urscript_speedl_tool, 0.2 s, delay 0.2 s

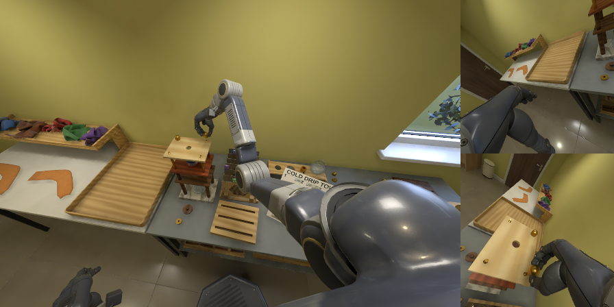R -112 439 553, 0 100 0, -93 0 36, 16, tips 14 30 124, 24 62 125, 5 61 125, -10 43 56, -22 42 51. L -382 607 28, -9 99 10, 67 13 -73, 96, tips 15 12 123, 21 -106 124, 4 -106 125, -13 -107 122, -28 -104 102. Base. Head -26 46. Camera 861, 0 72 70, 100 0 0

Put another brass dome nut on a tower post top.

speedl(in_tool([0.007, -0.002, 0.045, 0.03, -0.05, 0.00]), a=5) # right
rq_move(250) # right
set_thumb([0.000, 0.000, 0.000]) # right
set_index([0.000, 0.000, 0.000]) # right
set_middle([0.000, 0.000, 0.000]) # right
set_ring([0.000, 0.000, 0.000]) # right
set_little([0.000, 0.000, 0.000]) # right
speedl(in_tool([0.000, 0.000, 0.000, 0.00, 0.00, 0.00]), a=5) # left
rq_move(0) # left
set_thumb([0.000, 0.000, 0.000]) # left
set_index([0.000, 0.000, 0.000]) # left
set_middle([0.000, 0.000, 0.000]) # left
set_ring([0.000, 0.000, 0.000]) # left
set_little([0.000, 0.000, 0.000]) # left
set_base([0.000, 0.000, 0.00])
set_head([0.00, 0.00])
